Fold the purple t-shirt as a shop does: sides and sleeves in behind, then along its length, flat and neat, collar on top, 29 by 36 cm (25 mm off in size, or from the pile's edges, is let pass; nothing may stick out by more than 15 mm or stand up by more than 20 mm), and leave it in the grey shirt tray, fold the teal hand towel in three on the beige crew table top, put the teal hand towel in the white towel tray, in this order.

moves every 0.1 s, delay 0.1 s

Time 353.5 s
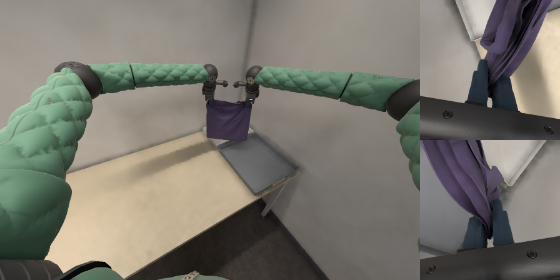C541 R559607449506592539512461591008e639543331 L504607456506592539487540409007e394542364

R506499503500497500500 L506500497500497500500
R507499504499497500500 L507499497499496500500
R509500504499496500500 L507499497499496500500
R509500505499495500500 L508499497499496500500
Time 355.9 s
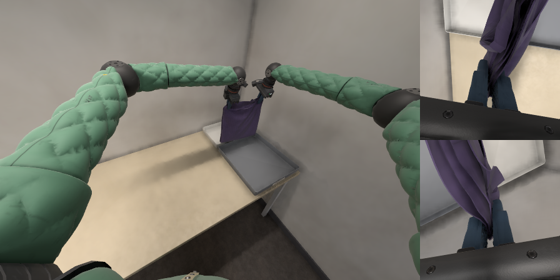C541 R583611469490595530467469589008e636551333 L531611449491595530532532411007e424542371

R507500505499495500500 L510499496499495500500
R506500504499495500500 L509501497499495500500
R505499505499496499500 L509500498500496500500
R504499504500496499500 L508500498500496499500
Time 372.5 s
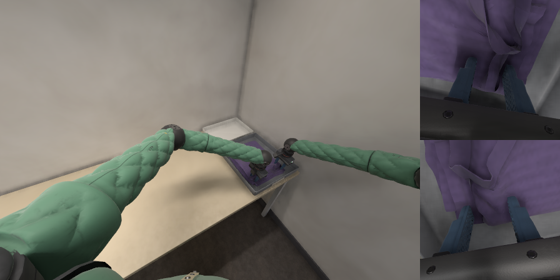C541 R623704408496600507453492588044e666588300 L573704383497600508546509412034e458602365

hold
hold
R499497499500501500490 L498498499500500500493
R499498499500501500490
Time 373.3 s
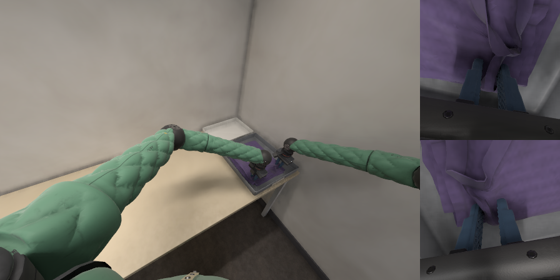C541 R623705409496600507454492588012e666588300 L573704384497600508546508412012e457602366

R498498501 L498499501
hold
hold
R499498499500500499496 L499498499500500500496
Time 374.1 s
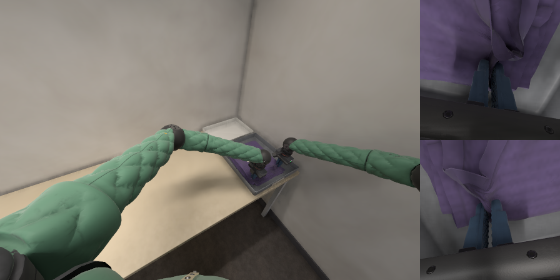C541 R623705410497600507454492588006e665589301 L573705385497600508546508412006e457602365

hold
R498499499
hold
hold
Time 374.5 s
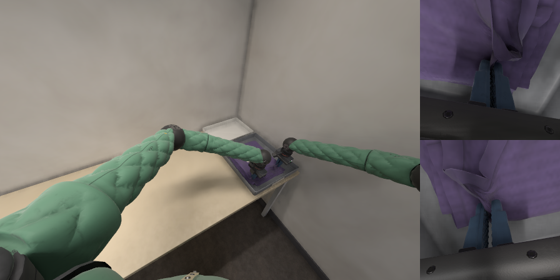C541 R623705410497600507454492588006e665589301 L573705385497600507546508412003e457602365

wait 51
R499492500502500501500 L498493500502500500500
R498486501503500502500 L497487501503500501500
R498480503504500502500 L497482503504500502500
R496478504505500502495 L497479503505500502500
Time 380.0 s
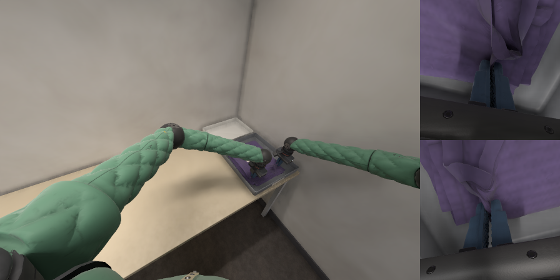C541 R622702410495599510454489588006e666588299 L572702385496599510546511412003e457600366

R495476506505500503500e500496502 L496477506506500503500e507485503
R494477508505500503500 L494477509505500503500e508483504
R492477512505500503500 L493477511505500503500e506486503
R491479512505500502500 L491479512505500503500e503489502
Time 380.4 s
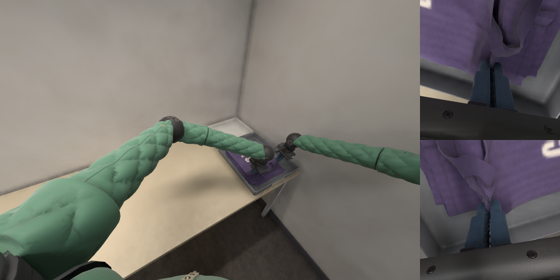C541 R621693414491598517455481587004e669584297 L571693389492598518545519413003e457593368

R492481511504500502500 L492482511504500502500
R495487507503500501500 L494487508503500501500
R497493503502500501500 L496493503
hold
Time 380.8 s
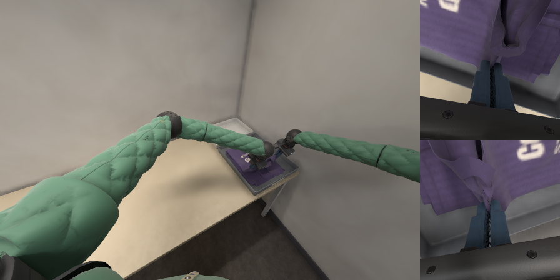C541 R618687418489597522455476586004e669583297 L568687393490597523545525414003e456588369

hold
hold
R497494502 L498494502
R495489505501500500500 L496490505501500501500
R493482510502500500500 L493483510502500501500
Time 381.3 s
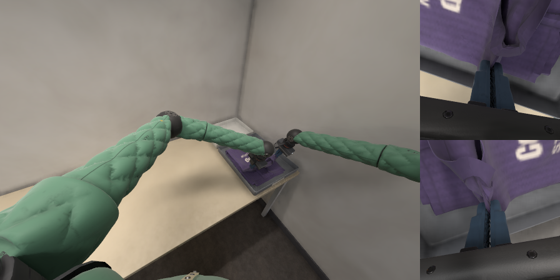C541 R618687418489597522455475586004e669583297 L568687393490597523545525414003e455587370

R492477512502500501500 L491478513502500501500
R489472516502500501500 L489472516502500501500
R489469518502500501500 L489469517502500501500e498485503
R488468520502500501500 L489468519502500501500e498482503
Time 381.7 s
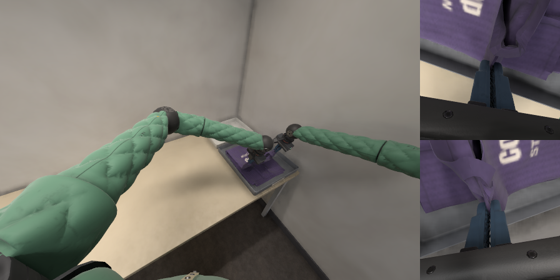C541 R615679424487596524456473585004e668581299 L565679398488596525544528415003e452582371

R489470518 L489471518e497486502
R488472517501500500500 L489472518e498488502
R488471519 L488472519
R488472519e482495523 L488472519
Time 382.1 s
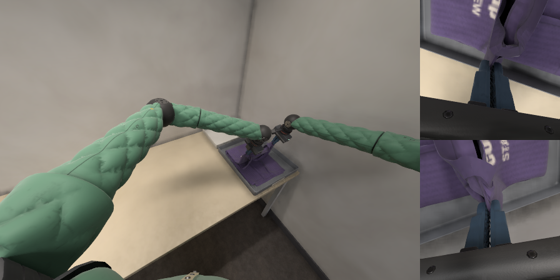C541 R611667432486596526456471585004e665577304 L561667407487596527544529415003e448574373

R487470521e480492525 L487471520
R486469521 L487470521
R488472520 L487471521
R488473519 L488474519
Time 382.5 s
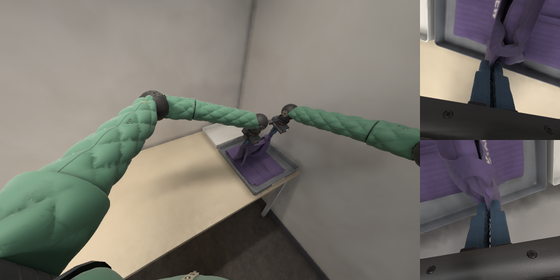C541 R606656440487596526456471585004e661572311 L556655415487596527544529415003e444567373

R489475519 L489475519
R488475519 L489475519
R489476518500500499500 L489476518e501494500
R487475518499500499500e472495526 L488476518499500499500e500493501
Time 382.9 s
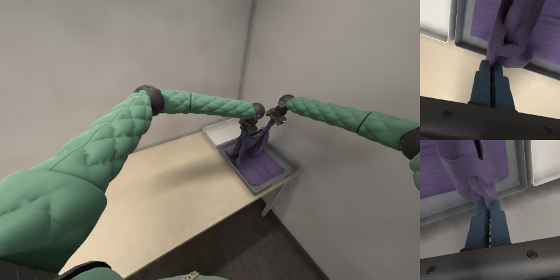C541 R602646449487596526456471585004e656569317 L552646424487596526544529415003e440562373

R488476518498500499500e470493527 L488476518
R489476517498500499500e469495528 L488477517498500499500
R491481514498500498500 L491482513498500499500
R493486510 L493485511
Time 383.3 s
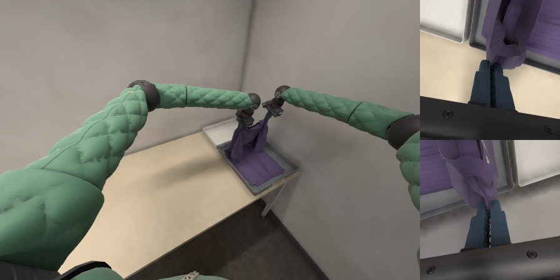C541 R598637457488596524455473585004e648565324 L548637431488596525544527414003e437558373

R494489507 L495490507499500500500
L497494502
R499495500500500500500
hold
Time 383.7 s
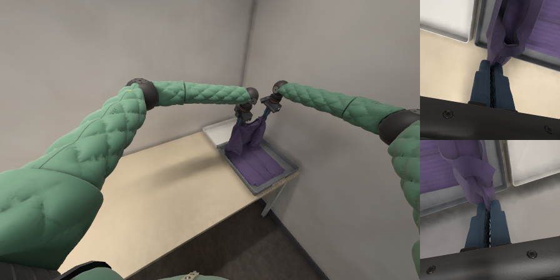C541 R597633460489597522455475586004e645563327 L547633435489597523544525414003e437557373

hold
hold
hold
R498498499
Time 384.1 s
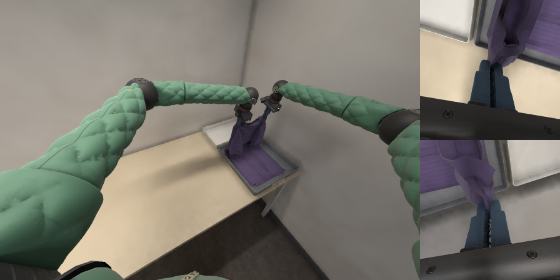C541 R596633460489597522455475586004e644563327 L546633435489597523544525414003e436556373

hold
hold
hold
hold
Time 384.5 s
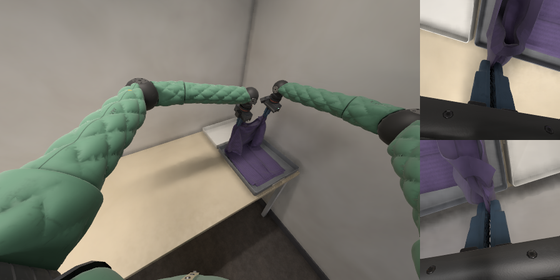C541 R596633460489597522455475586004e644563327 L546633435489597523544525414003e436556373

hold
hold
hold
hold
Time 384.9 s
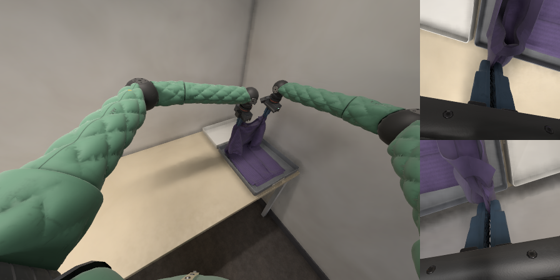C541 R596633460489597522455475586004e644563327 L546633435489597523544525414003e436556373

hold
hold
hold
hold
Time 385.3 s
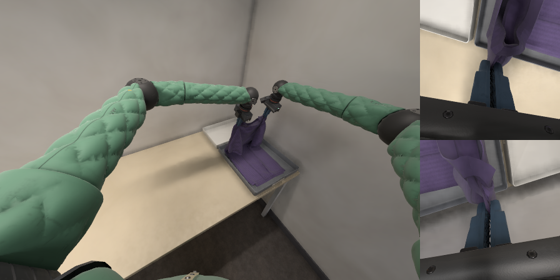C541 R596633460489597522455475586004e644563327 L546633435489597523544525414003e436556373

hold
hold
hold
hold
hold
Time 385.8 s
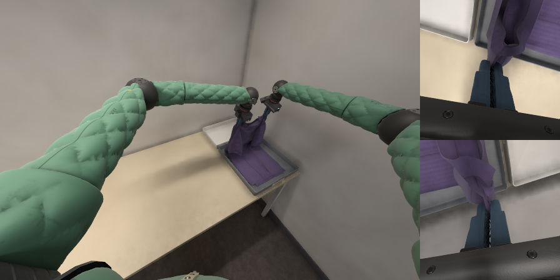C541 R596633460489597522455475586004e644563327 L546633435489597523544525414003e436556373

hold
R499494499 L498494499
R498490499 L498490500
R498485500 L498485501
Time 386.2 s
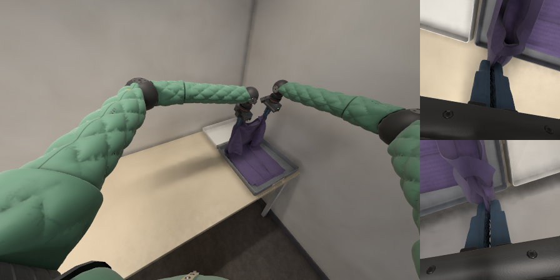C541 R596632460489597522455475586004e644563327 L546632435489597523544525414003e436556373

R497482500 L498483501
R498484500 L497484501
R498488499 L497488500
R500493496 L500494496
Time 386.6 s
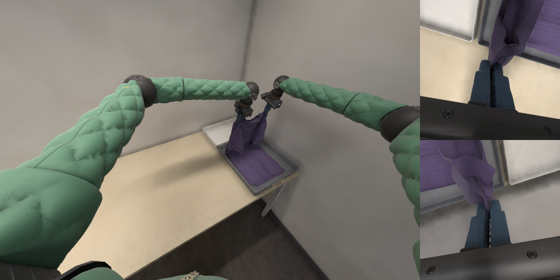C541 R596627461489597522455475586004e644561327 L546626436489597523544525414003e436554373

R503497492 L503498491
R506501486501500500500 L506502485501500500500e511503500
R509502481502500501500e508505494 L508502481502500500500e514503501
R509502479 L509503479502500501500
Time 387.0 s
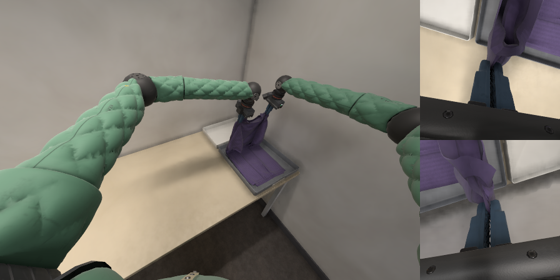C541 R598626457489597523455474586004e648560324 L548626432489597524544526414003e436552373

R510501479501500501500 L509503479
R508508479501500501500 L509508479501500501500
R509510480502500501500 L509509480502500501500
R509512480502500501500 L509512480502500501500
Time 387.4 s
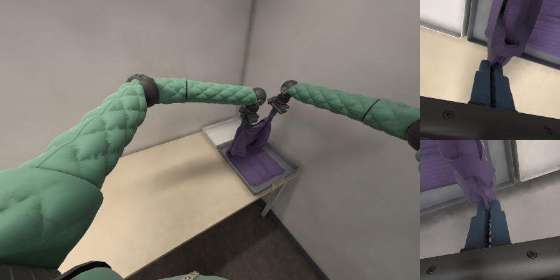C541 R602629449487596525456472585004e655561318 L552629424487596526544529415003e438553373

R509513481502500501500 L508514480502500501500
R507511484502500501500 L507512483
R504507488 L504507488501500500500
R501503493 L501503494501500500500
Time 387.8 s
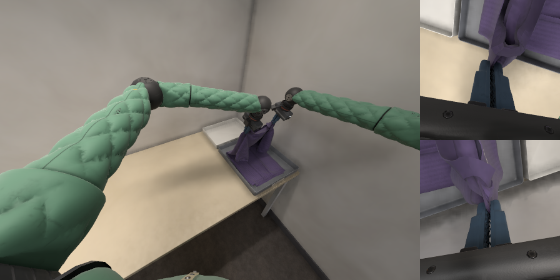C541 R606635442486595528456469584004e662565310 L555635417486595528544531416003e441556373

L499500497
hold
hold
hold
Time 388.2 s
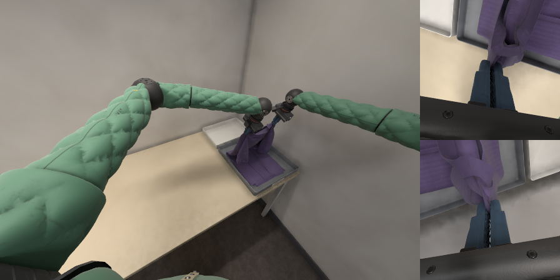C541 R606636441486595528456469584004e663565309 L556636416486595529544532416003e441557373

hold
R500497498 L500498498
R500497498
hold
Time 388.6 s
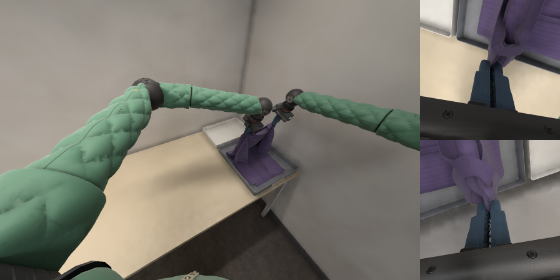C541 R606636441486595528456469584004e663565309 L556636416486595529544532416003e441556373

hold
hold
hold
hold
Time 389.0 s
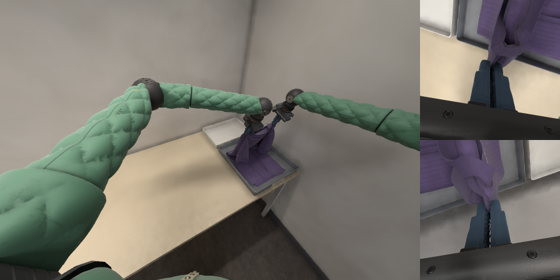C541 R606636441486595528456469584004e663565309 L556636416486595529544532416003e441557374

hold
hold
hold
hold
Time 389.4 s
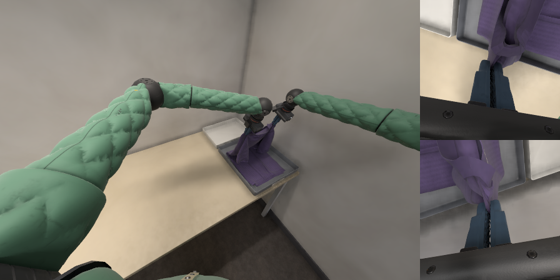C541 R606636441486595528456469584004e663565309 L556636416486595529544532416003e441557374

hold
hold
hold
hold
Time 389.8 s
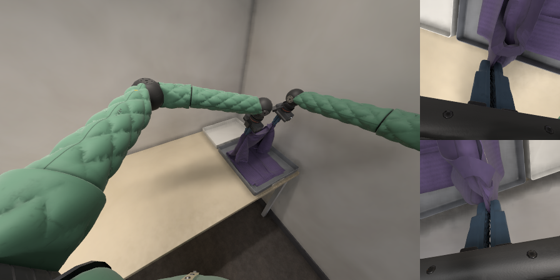C541 R606636441486595528456469584004e663565309 L556636416486595529544532416003e441557374

hold
hold
hold
hold
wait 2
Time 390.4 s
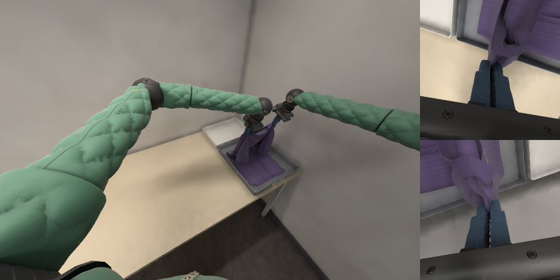C541 R606636441486595528456469584004e663565309 L556636416486595529544532416003e441557374

hold
R496498504 L496499504e507503500
R493499509 L493499509
R489501516 L490500516
R487503519500500499500 L488503520499500499500
R488503518499500499500e474505526 L488504519
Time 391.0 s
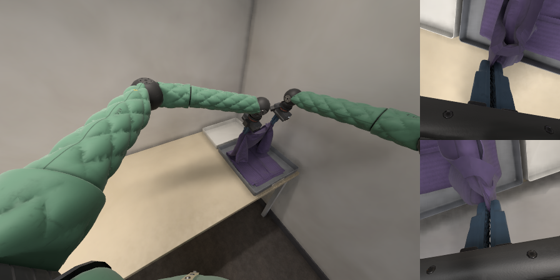C541 R604637445486595528456469584004e660566313 L554637420486595529544532416003e440557374

R491503513 L490505513499500499500e504510500
R496506505 L495507505500500500500
R499510498501500500500 L500509499
R502516494502500501500 L502516494502500501500
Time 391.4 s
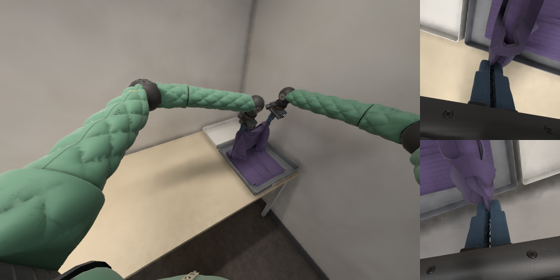C541 R601639451486596526456470585004e655565317 L551639426487595527544530415003e439557373

R503517494 L502518493
R503519492502500501500 L502520492502500501500
R502520489 L503520490
R505520486502500501500 L506520486502500501500e518515499
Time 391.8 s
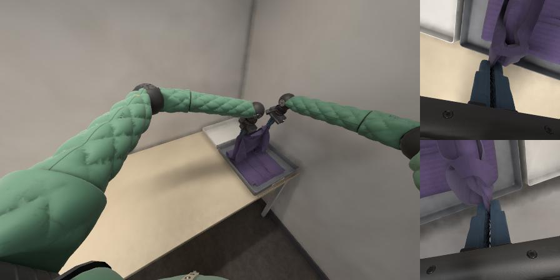C541 R602646449485595528456468584004e656570316 L552646424486595529544532416003e441562374

R507519483502500501500 L508520482502500501500e520514499
R510521478502500501500 L510521478502500501500
R510521477502500501500 L510521477502500501500
R512521476502500501500e508512488 L511521476502500501500
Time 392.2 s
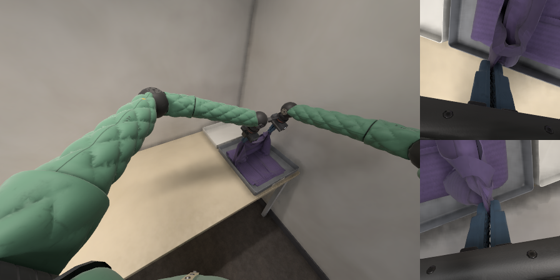C541 R606655442484594531456465583004e661574310 L556655417485594531543535417003e445565373

R510521477502500501500 L511522476502500501500
R510519478502500501500 L510521478502500501500
R510520478502500501500 L509520479502500501500
R509520479502500501500 L509519479503500501500e521516496
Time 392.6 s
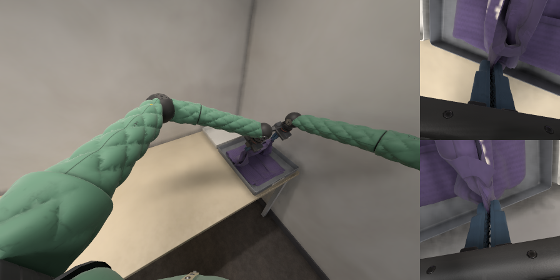C541 R610665434483593533457463582004e667577302 L560665408483593534543538418003e450571373

R509519479503500501500 L509521479503500501500e523515496
R510521478503500502500 L510522478503500501500
R511522477503500502500e506512487 L511522477502500501500
R510521478 L510521478502500501500
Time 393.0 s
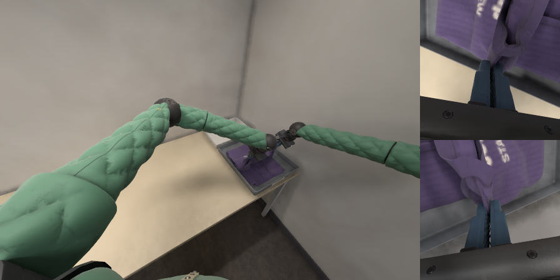C541 R615673425481591537458459581004e672581294 L564674400482591537542542419003e457575372

R509520479502500501500 L510520479503500501500
R508519480502500501500 L507519481503500501500
R507515483503500501500 L507515484502500501500
R505510487 L505511488
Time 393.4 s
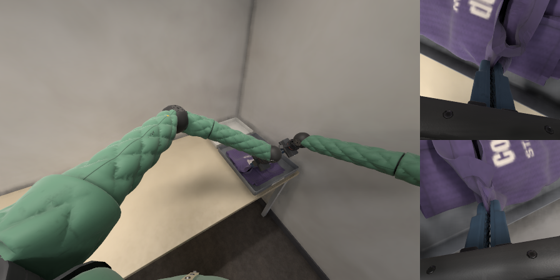C541 R619683417479590539459456579004e675584287 L569683392480589541541545421003e463582370

R502506491 L503506491501500500500
R500501496 L501502495
R499499498
hold
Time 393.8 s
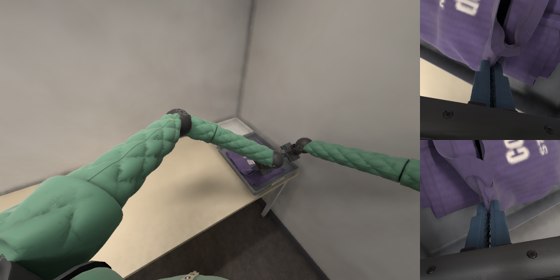C541 R621687414479589541459454579004e677585284 L570687389480589542541546421003e466585369

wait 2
L499498499
hold
R498495501 L497495501
R496491504 L496491504499500500500
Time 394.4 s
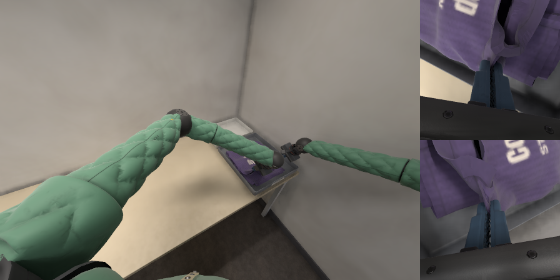C541 R621687414479589541459454579004e677585284 L570687389480589542541546421003e466585369

R493484508498500499500 L494484509498500499500
R491478512497500498500 L492478513497500498500e493491503
R489472516496500498500 L489472517497500498500e489487504
R488468518496500498500 L488469518496500498500e488487504
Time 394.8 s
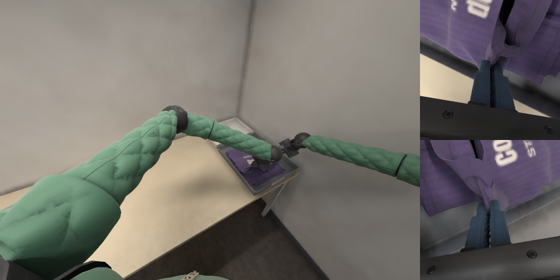C541 R618681418480590538458457580004e675583287 L568681393481590539542543420003e462582370

R488466520496500498500 L487466519496500498500e485488504
R488464521496500497500 L487464521496500498500e486486504
R488466520496500497500 L488467519496500498500e489488503
R488466519497500498500 L489466519497500498500e489489502
